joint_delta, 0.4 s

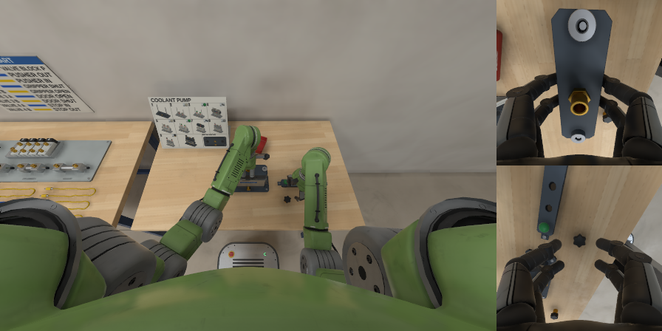R joints 4 -33 53 91 56 -143 -148, 381 -221 143, 0 0 -100, -94 -35 0, 48, tips 18 -32 146, 18 32 147, -18 32 147, -18 -32 147. L joints -26 -1 44 65 128 138 154, 474 0 148, -1 0 -100, -100 0 1, 48, tips 18 32 147, 18 -32 146, -18 -32 146, -18 32 146. Torso joints 841. Base. Head 0 60. Camera 100 -1 851, 50 0 -87, 0 -100 0

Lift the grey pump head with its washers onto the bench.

R500500499501499501499500t500500500i500500500m500500500r500500500 L500491552488455560455485t500491498i500513497m500512497r500487497 B500500500 E500500
